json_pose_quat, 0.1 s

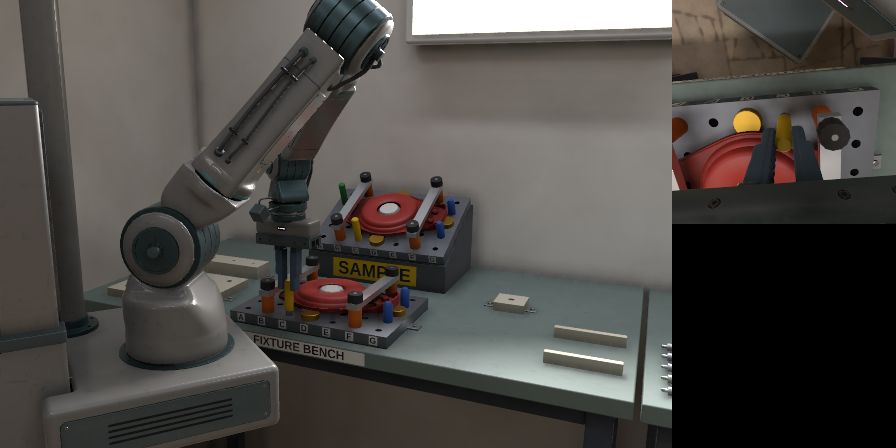R 306 169 85, -2 -2 -100, -62 79 -1, 15. Base. Camera -140 -925 455, 44 87 -22, 90 -45 0
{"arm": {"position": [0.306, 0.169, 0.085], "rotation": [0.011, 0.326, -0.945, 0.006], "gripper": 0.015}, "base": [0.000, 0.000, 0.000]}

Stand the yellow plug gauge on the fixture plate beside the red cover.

{"arm": {"position": [0.306, 0.169, 0.079], "gripper": 0.000}}
